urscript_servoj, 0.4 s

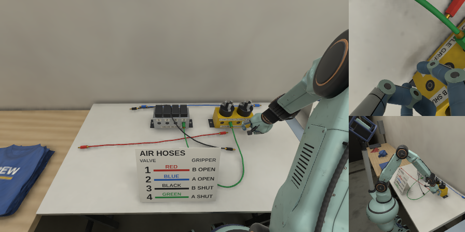R joints 38 27 113 35 23 -63, 411 -291 56, 29 -4 -96, 95 -10 29, 36, tips 0 28 101, 22 13 147, -21 12 146. Torso joints 281. Base. Camera 49 193 670, 66 -15 -74, -22 -98 0
servoj([0.6686, 0.4673, 1.9768, 0.6165, 0.4017, -1.0988])
rq_move(191)
set_thumb([0.000, 0.028, 0.101])
set_index([0.022, 0.013, 0.147])
set_middle([-0.021, 0.012, 0.146])
set_torso([0.281])
set_base([0.000, 0.000, 0.0000])

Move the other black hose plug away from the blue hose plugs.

servoj([0.6710, 0.4432, 1.9768, 0.5868, 0.4223, -1.0684])
rq_move(187)
set_thumb([0.000, 0.029, 0.103])
set_index([0.023, 0.013, 0.147])
set_middle([-0.022, 0.013, 0.147])
